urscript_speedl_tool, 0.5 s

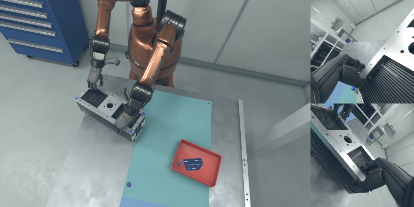R -216 787 550, 6 100 -2, -43 1 -90, 22, tips 13 21 104, 18 57 106, 3 55 105, -11 53 103. L -86 787 339, -5 100 4, 60 0 80, 17, tips 13 -20 105, 18 -50 106, 3 -50 105, -11 -51 102. Camera 949, 7 86 51, 100 -9 0

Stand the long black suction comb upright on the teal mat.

speedl(in_tool([0.000, 0.000, 0.000, 0.00, 0.00, 0.00]), a=5) # right
rq_move(205) # right
set_thumb([0.000, 0.005, -0.001]) # right
set_index([0.000, -0.003, 0.000]) # right
set_middle([0.000, 0.003, -0.001]) # right
set_ring([0.000, 0.007, 0.000]) # right
speedl(in_tool([0.000, 0.000, 0.000, 0.00, 0.00, 0.00]), a=5) # left
rq_move(255) # left
set_thumb([0.008, -0.064, -0.029]) # left
set_index([-0.002, 0.038, -0.017]) # left
set_middle([0.002, 0.017, -0.008]) # left
set_ring([0.002, 0.015, -0.003]) # left
